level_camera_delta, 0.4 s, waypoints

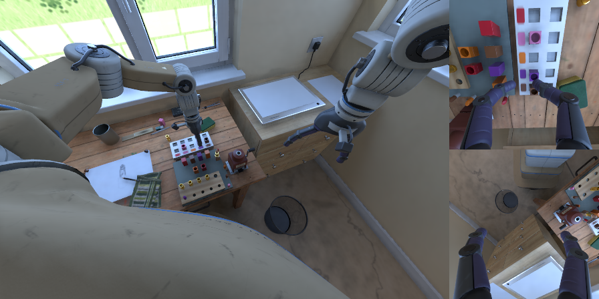R 254 365 228, 0 100 0, -93 0 37, 126, tips 0 -74 146, 0 74 147. L -127 577 421, 0 100 0, -37 0 93, 28, tips 0 22 146, 0 -22 146. Base. Camera 663, 0 84 54, 100 0 0

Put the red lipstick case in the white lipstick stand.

R500500500500500500500 L527510387500502500501t500500500i500501500 B500500500
